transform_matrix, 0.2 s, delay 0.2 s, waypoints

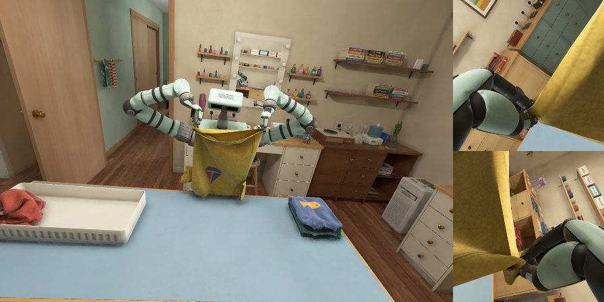R 363 -151 1227, 42 0 -91, 58 77 26, 0, tips 10 42 101, 17 47 105, 4 42 102. L 366 170 1227, 19 0 -98, -92 34 -17, 0, tips 10 -43 102, 17 -44 105, 4 -43 104. Base. Camera 1271 -110 1514, -91 12 -41, 8 99 11
right matrix: -0.698 0.583 0.415 0.363 0.640 0.768 -0.002 -0.151 -0.320 0.265 -0.910 1.227; gripper: 0.000; thumb: 0.010 0.042 0.101; index: 0.017 0.047 0.105; middle: 0.004 0.042 0.102
left matrix: -0.332 -0.925 0.185 0.366 -0.941 0.338 0.001 0.170 -0.063 -0.174 -0.983 1.227; gripper: 0.000; thumb: 0.010 -0.043 0.102; index: 0.017 -0.044 0.105; middle: 0.004 -0.043 0.104
base: 0.000 0.000 0.000

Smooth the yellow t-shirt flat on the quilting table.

right matrix: -0.691 0.577 0.436 0.408 0.642 0.766 0.003 -0.150 -0.332 0.282 -0.900 1.190; thumb: 0.016 0.060 0.091; index: 0.017 0.028 0.096; middle: 0.004 0.038 0.101
left matrix: -0.331 -0.920 0.212 0.412 -0.941 0.339 0.000 0.170 -0.072 -0.199 -0.977 1.189; thumb: 0.014 -0.051 0.099; index: 0.017 -0.035 0.101; middle: 0.004 -0.040 0.103
base: 0.001 0.000 0.000
